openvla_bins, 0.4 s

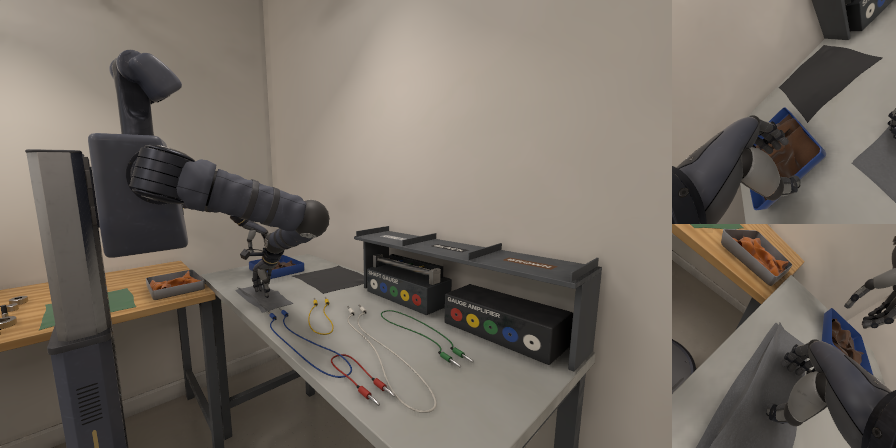R -271 246 1157, 3 99 15, -60 -10 79, 60, tips 15 9 124, 21 84 125, 4 84 125, -12 85 122, -28 87 109. L -326 113 1355, 3 99 15, -89 9 -45, 50, tips 15 -14 125, 21 -79 125, 4 -79 125, -12 -80 122, -28 -82 109. Base. Camera 432, -2 -99 -15

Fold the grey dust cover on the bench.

128 133 129 128 128 128 159 128 128 128 128 128 128 128 128 128 128 128 128 128 128 128 128 128 128 128 128 128 132 128 128 128 128 128 128 128 128 128 128 128 128 128 128 128 128 128 128
